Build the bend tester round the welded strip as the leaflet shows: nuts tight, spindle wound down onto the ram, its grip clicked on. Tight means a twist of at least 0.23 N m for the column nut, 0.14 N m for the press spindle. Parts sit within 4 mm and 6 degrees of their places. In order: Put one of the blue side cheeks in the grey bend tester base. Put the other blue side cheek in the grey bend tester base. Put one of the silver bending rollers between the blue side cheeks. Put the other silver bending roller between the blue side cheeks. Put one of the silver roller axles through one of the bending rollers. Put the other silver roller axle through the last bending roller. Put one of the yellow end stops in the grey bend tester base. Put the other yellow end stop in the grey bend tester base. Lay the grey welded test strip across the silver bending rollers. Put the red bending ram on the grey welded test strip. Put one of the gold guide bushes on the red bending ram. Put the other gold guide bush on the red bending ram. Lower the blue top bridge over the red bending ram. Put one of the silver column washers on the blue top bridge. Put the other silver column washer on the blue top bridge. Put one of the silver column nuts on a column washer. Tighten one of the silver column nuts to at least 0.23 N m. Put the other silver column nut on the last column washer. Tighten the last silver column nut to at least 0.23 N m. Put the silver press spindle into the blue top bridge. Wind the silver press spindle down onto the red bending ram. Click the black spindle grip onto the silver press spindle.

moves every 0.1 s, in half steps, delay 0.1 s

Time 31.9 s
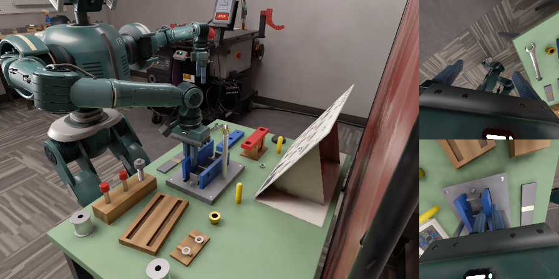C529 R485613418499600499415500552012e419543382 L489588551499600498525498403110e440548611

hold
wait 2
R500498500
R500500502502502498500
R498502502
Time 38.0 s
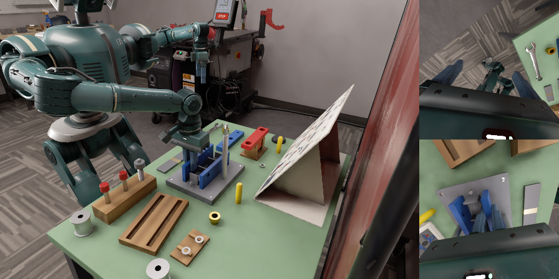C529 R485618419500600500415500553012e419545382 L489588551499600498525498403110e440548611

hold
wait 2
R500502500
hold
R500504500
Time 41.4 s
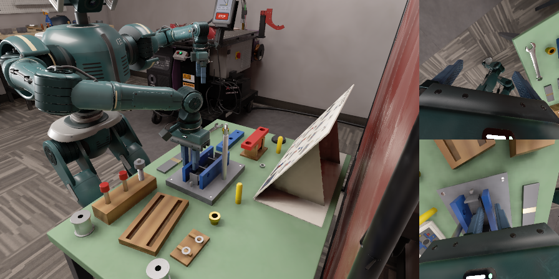C529 R485614419499600499415500553026e419543382 L489588551499600498525498403110e440548611

R494432492
R481444479504502498500
R470460461508502496507
R460474448508502496500
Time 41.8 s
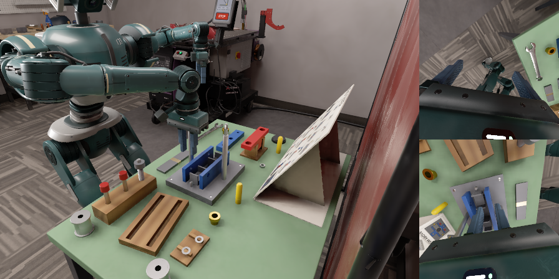C529 R482599415501600501415500553028e412536377 L489588552499600498525498403110e440548611

R454482446508504496506
R451484444510504496500
R451486444512504493503
R450490448512504489500e416502464
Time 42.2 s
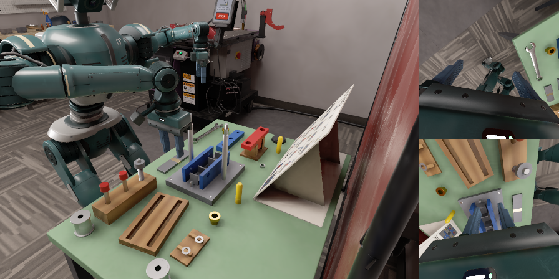C529 R473595404504600507417500555038e400536369 L489588551499600498525498403110e440548611

R448494452513506487503
R442498455517510485500
R438504459519512483503
R438506461519512481500
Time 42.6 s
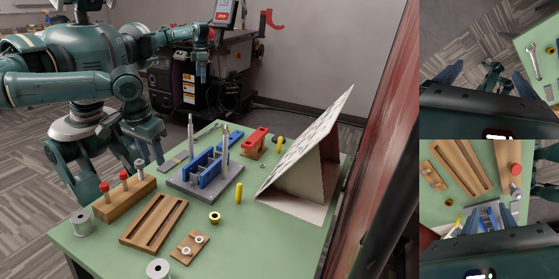C529 R462593393515597517420502559044e379539362 L489588551499600498525498403110e440548611

R438506463519512479503
R438506463521512479500
R438506461521512479503
R440504461519512479500
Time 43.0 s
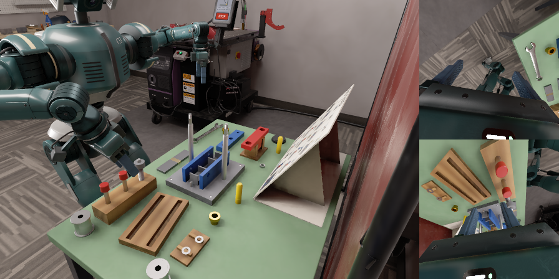C529 R448594385532590529426504567050e353545361 L489588551499600498525498403110e440548611

R438504461519512479503
R440502463521512479500
R438502461521512479500
R438504459521512481500
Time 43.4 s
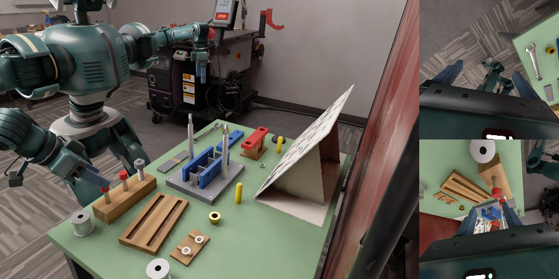C529 R432595374551576539435505576056e327547370 L489588551499600498525498403110e440548611

R438506459521512479505
R442508461519512479500e451502534
R448512466517512481500
R465526478515508483500
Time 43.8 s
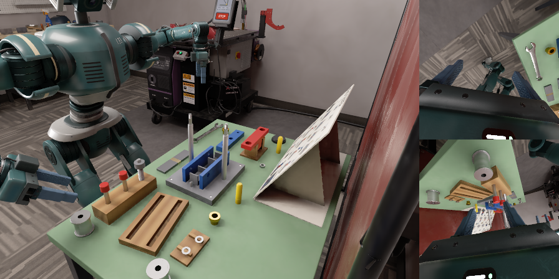C529 R419596365566560544443503582061e316547377 L489588551499600498525498403110e440549611

R481544487513504483500
R500560498511502485500
R510568506509500486504
R512562507507500488500
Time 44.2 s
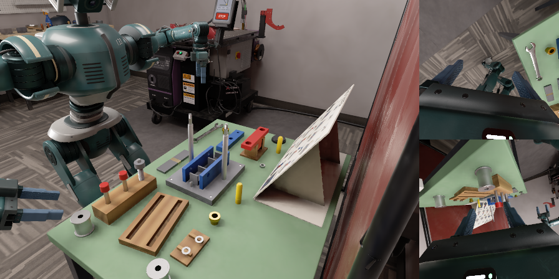C529 R416606363575547547446501584061e320548374 L489588551499600498525498403110e440549611

R510552506506500492500
R506538506504500494497
R504526504502500496500
R502516502
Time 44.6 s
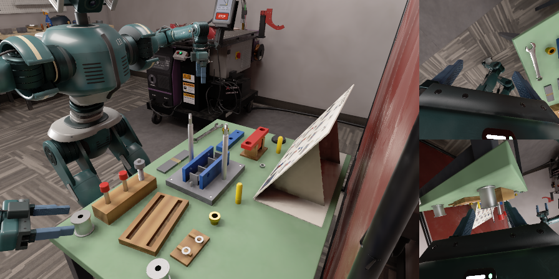C529 R418616364577540549446501584062e326550371 L489588551499600498525498403110e440549611

R502508502
R502504502502500498500
hold
R500500500500500500500
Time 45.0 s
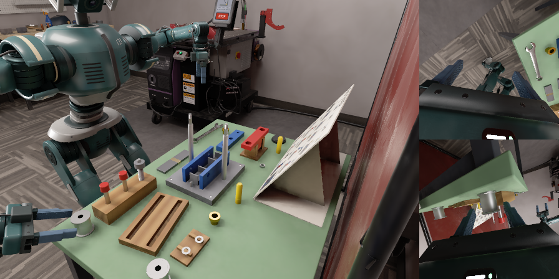C529 R418618365578538550446501584062e327551370 L489588551499600498525498403110e440549611

R500500500
hold
hold
R502502502
R504504502500500500503
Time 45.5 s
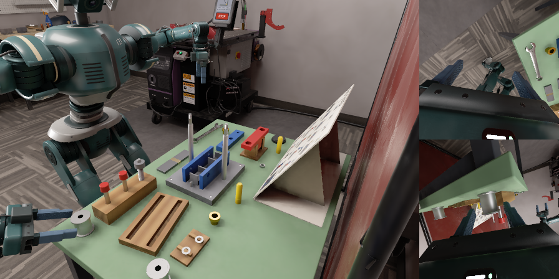C529 R418618364578539550446501584062e327551370 L489588551499600498525498403110e440549611

R506506504
R508510506500500500494
R510512508
R510512508500500500496
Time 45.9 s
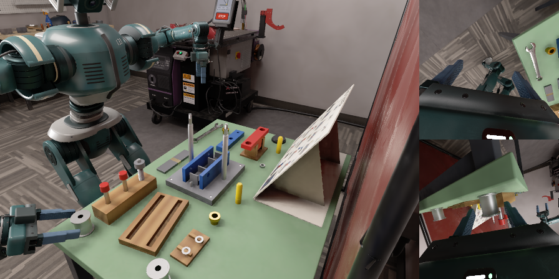C529 R420620366578538550446501584058e329551369 L489588551499600498525498403110e440549611

R510508506
R508506506
R506506504
R504506502
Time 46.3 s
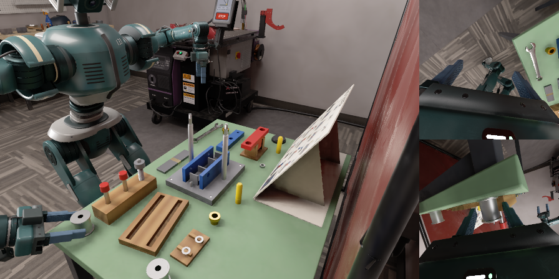C529 R422622367578538550446501584057e331552368 L489588551499600498525498403110e440549611

hold
hold
R500500502
hold
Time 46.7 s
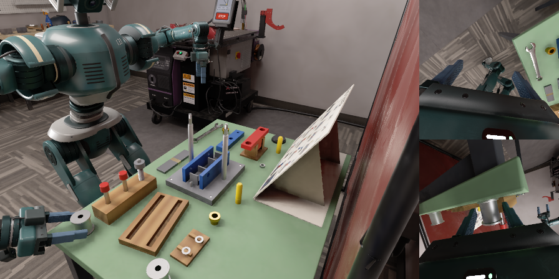C529 R422623367578538550446501584057e331552368 L489588551499600498525498403110e440549611

R500500500
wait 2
R500500500500500500460
R500500500500500500460
R500500500500500500460
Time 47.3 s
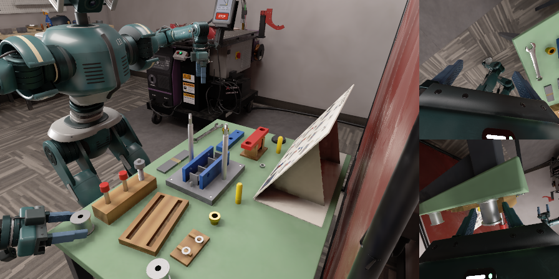C529 R422623367578538550446501584049e331552368 L489588551499600498525498403110e440549611

R500500500500500500460
R500500500500500500462
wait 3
R500492500
R498482498
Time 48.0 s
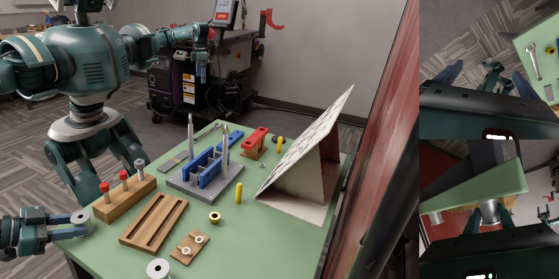C529 R422623367578539550446501584038e331552368 L489588551499600498525498403110e440549611

R498468498
R498458498
R498448496
R498444496
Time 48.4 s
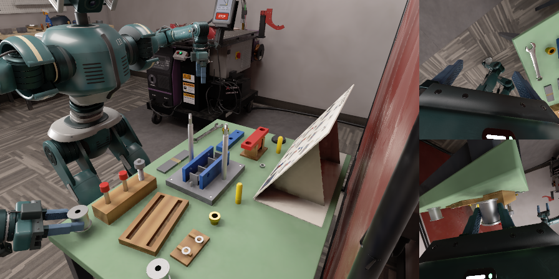C529 R422616367578539550446501584038e326550371 L489588551499600498525499403110e440549611

R498442496
R498446496
R498452498
R500460498
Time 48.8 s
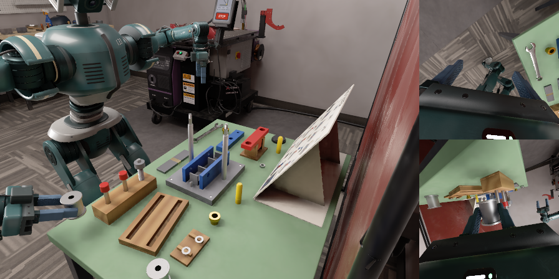C529 R421604366578539550446501584038e321548374 L489588551499600498525498403110e440549611

R500470498
R500480498
R500488500
R500492500
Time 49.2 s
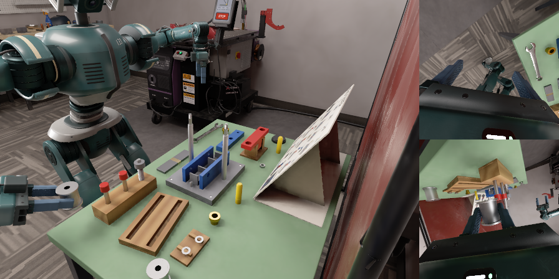C529 R421598365578539550446501584038e319548375 L489588551499600498525498403110e440549611

hold
hold
hold
R504496504498498500500
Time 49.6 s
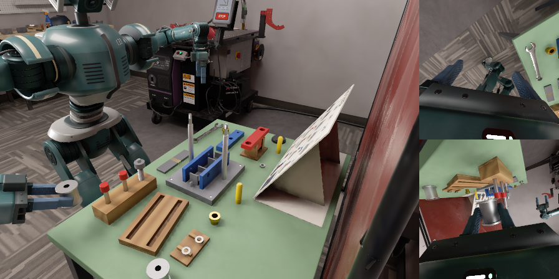C529 R421598365578539550446501584038e319548375 L489588551499600498525498403110e440549611

R508494510492494500500
R515492513488488501500
R521490517484486501500
R525488519482484501500
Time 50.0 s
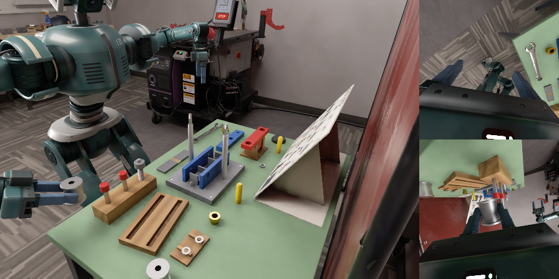C529 R424597368573544552439508579038e321548374 L489588551499600498525499403110e440549611

R527486521478480501500
R527488523478480503500
R527488521478480503500
R527486521478480501500
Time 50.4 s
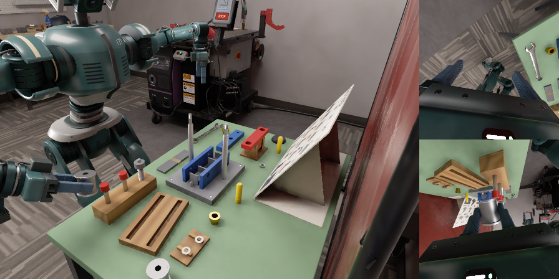C529 R430594373564555554428519567038e326548370 L489588551499600498525499403110e440549611

R529486523478480501500
R529488523478480501500
R529486523478478501500
R527486521478480503500
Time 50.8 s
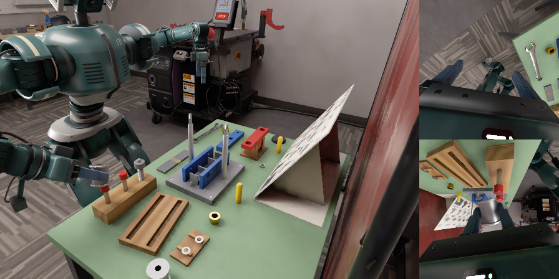C529 R437592379554565553418528550038e333548367 L489588551499600498525499403110e440549611

R527486519478480503500
R527486519478480501500e541488484 Le500500502
R527486519478480501500
R529484519478480501500
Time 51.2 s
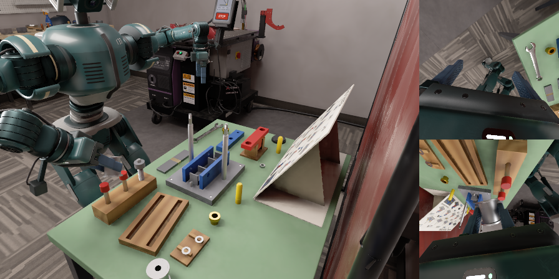C529 R442590383546574549412533533038e340547364 L489588551499600498525499403110e440549611

R529486521478480503500
R529486519478480503500
R527486519478478501500
R529486519478480501500
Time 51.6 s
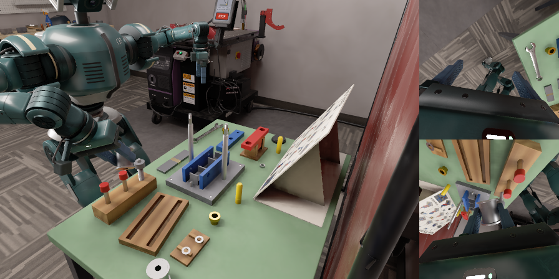C529 R449588388536584541407535510038e353544361 L489588551499600498525499403110e440549611

R529484519478480501500
R531486521478480503500
R533490521478480503500
R533492523478480501500e558474503
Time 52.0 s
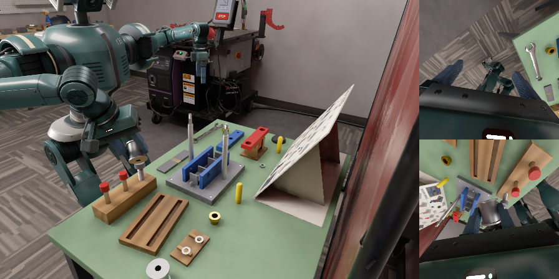C529 R455586392528591531406533489038e366541360 L489588551499600498525499403110e440549611

R535492524476480501500
R537492528476480501500
R537496530478480503500
R539498530478480503500
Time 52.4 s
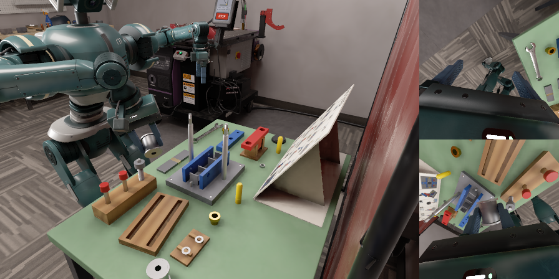C529 R462585398524595519409529471038e376537361 L489588551499600498525499403110e440549611

R541498530478478503500
R543498532478478501500
R541498532478480501500
R541498532478480501500
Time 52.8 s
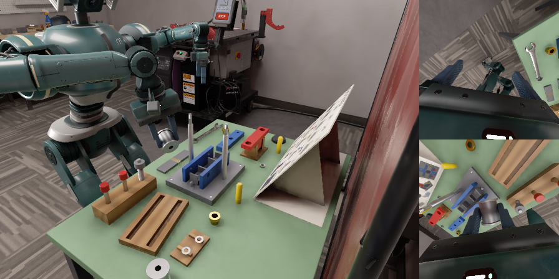C529 R473586405519598504415519450038e395532367 L489588551499600498525499403110e440549611

R541498532478480501500
R543498532476480503500
R543498532476480503500e562478547
R546496534478480501500
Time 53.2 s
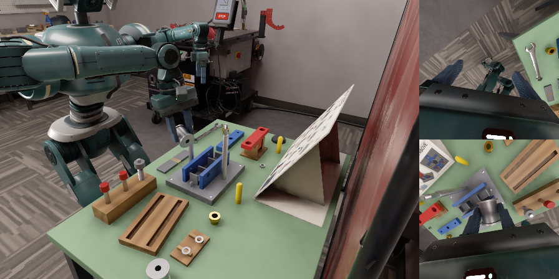C529 R481586411517598491423508437038e406529374 L489588551499600498525499403110e440549611

R546496534478480501500
R544498534478480501500
R542498534478480501500
R542498536478480503500
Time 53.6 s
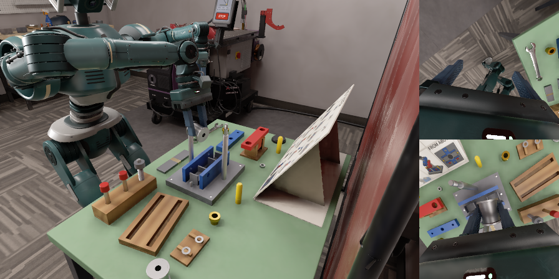C529 R492586420519595476435493424038e421526388 L489588551499600498525499403110e440549611

R542498538480482503500
R538502542482484501500
R532510547486486501500
R526520543488490501500
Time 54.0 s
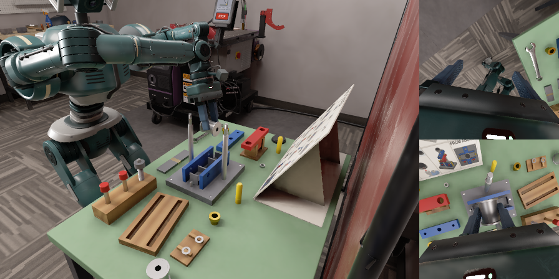C529 R500588429520592465445481418038e431526402 L489588551499600498525499403110e440549611

R522530533492492500500
R511546518496496500500
R502556506
R498552502
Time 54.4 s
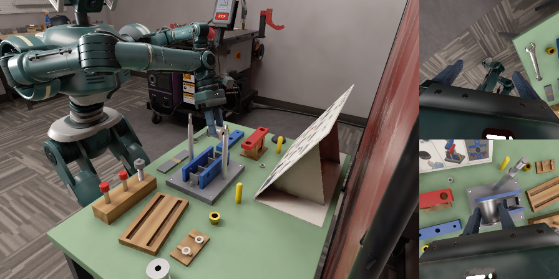C529 R503596433521590462448478418038e435530407 L489588551499600498525498403110e440549611

R498542502
R498530500
R500520500
R500510500
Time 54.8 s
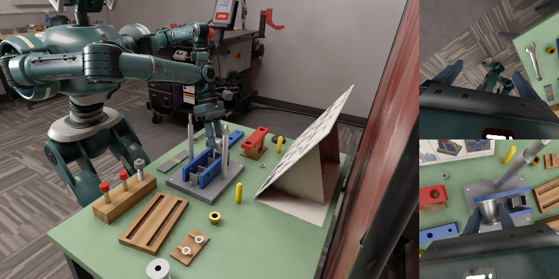C529 R503606433521590462448478417038e436536407 L489588551499600498525498403110e440549611

R500504500
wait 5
R498498500
hold
hold
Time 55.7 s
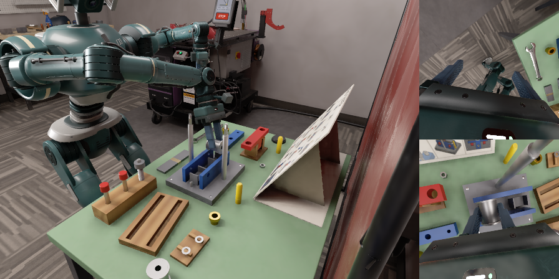C529 R503607433521590462448478417038e436536407 L489588551499600498525498403110e440549611

hold
R500498502
R500502502
R498506500
R498508500
R500510500
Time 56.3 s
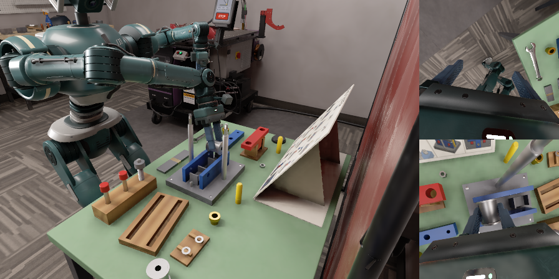C529 R503608433521590462448478417038e436537407 L489588551499600498525498403110e440549611

R500512500
R500512500
R498512502
R500510502
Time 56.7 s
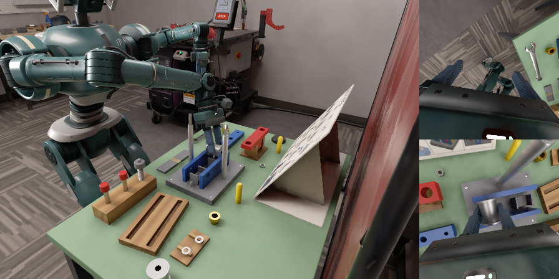C529 R503612433521590462448478418038e436539408 L489588551499600498525498403110e440549611

R500508502
R500504500
R498502500
R498502500
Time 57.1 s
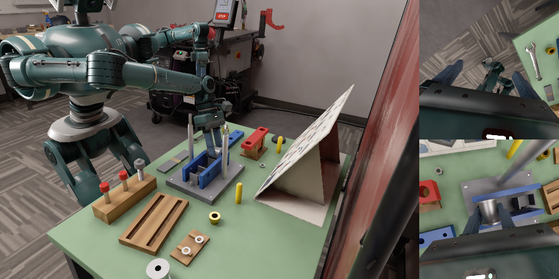C529 R503613433521590462448478417038e437540408 L489588551499600498525498403110e440549611

R500500500
hold
hold
hold
R498500500500500500515
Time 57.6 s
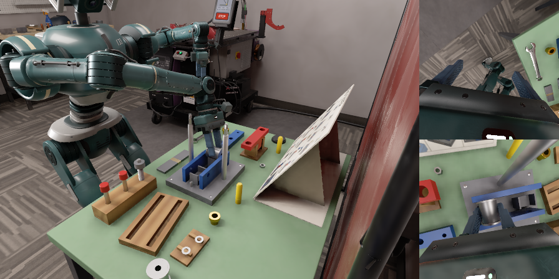C529 R503614433521590462448478417038e437540408 L489588551499600498525498403110e440549611

R498500500500500500505
hold
R500500500
hold
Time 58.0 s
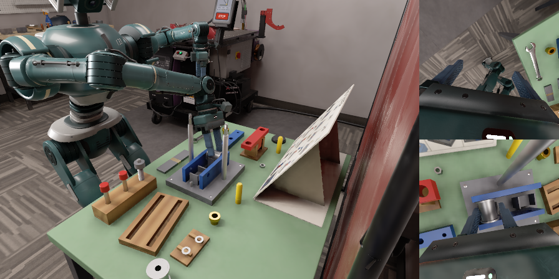C529 R503614433521590462448478417043e437540408 L489588551499600498525498403110e440549611

hold
hold
hold
R500488502500498500505
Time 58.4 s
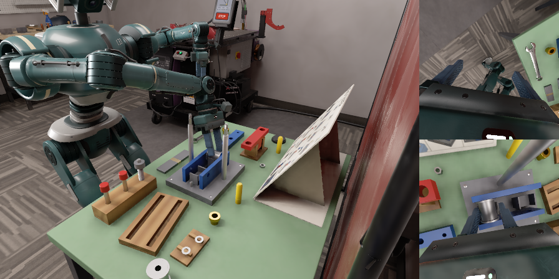C529 R503614433521590462448478417043e437540408 L489588551499600498525498403110e440549611

R502474502500498500504
R502458502
R502446502
R502434500
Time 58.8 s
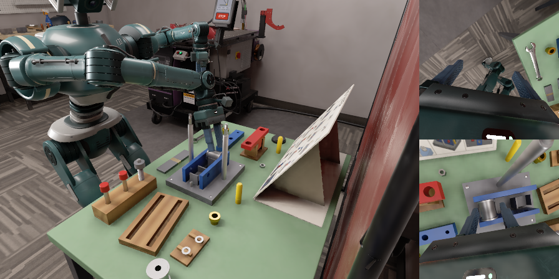C529 R503608434522590463449478417047e436537407 L489588551499600498525498403110e440549611

R500426498500502500504
R498428494
R491436488502504500506
R479454469508508498500
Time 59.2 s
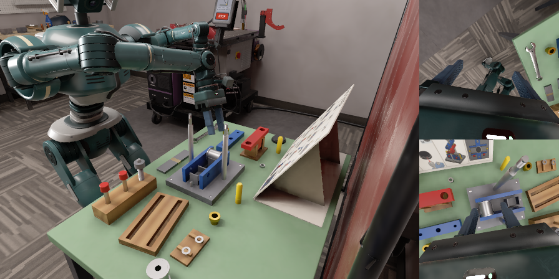C529 R503591433522590463448478418053e433527406 L489588551499600498525498403110e440549611

R468474449512512497500
R463488442516514497500
R467494443518518495500
R476498451520520495500
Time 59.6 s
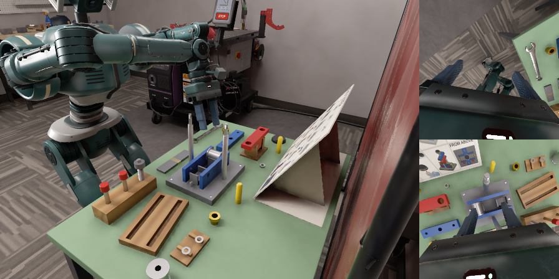C529 R496586422521593470440488421053e424525392 L489588551499600498525498403110e440549611

R480502459522522495503
R482506461524522495500
R484506461524522495500e462510460
R484506461524524495500
